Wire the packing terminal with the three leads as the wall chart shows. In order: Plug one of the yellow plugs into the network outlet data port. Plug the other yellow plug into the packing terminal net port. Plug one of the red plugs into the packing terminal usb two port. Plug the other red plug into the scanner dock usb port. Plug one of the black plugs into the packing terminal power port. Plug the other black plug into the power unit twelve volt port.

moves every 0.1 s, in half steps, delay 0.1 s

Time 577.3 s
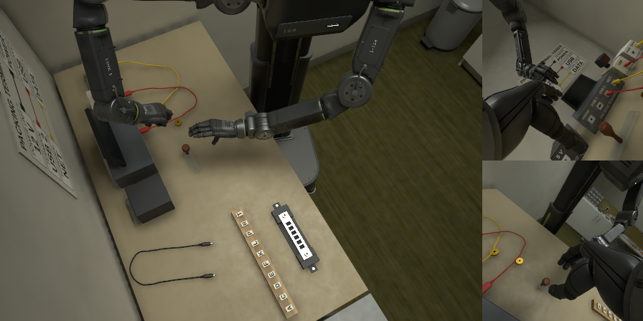C565 R439741395496600509592500540037t513514605i520564605m505564605r491534555l482533550e421643428 L472763397428567483569572491081t513510603i518411604m503410605r489410602l476412586e583714409

R526498435499546498500
R526498435497548499500
R526500435498548501500
R525500433498548501500
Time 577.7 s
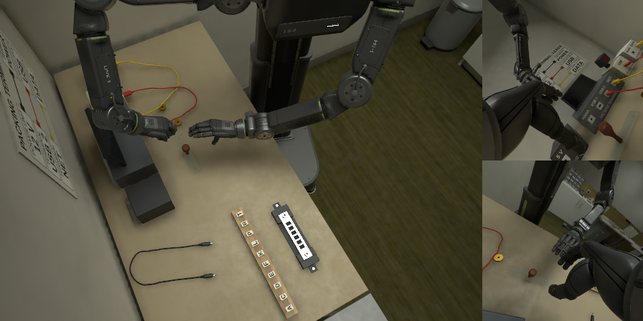C565 R443741385499600509599500516037t513514605i520564605m505564605r491534555l482533550e421646426 L472763397428567483569572491081t513510603i518411604m503410605r489410602l476412586e583714409

R527500432500548500500
R527502432499548498500
R526502431497548499500
R527504432497548499500
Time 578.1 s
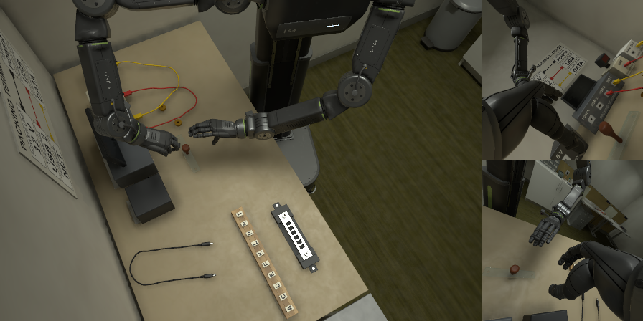C565 R447742372502600509599500487037t513514605i520564605m505564605r491534555l482533550e421650424 L472763397428567483569572491081t513510603i518411604m503410605r489410602l476412586e583714409

R524504432498546501500
R525504433500546500500
R524504432500548500500
R527506432498548501500
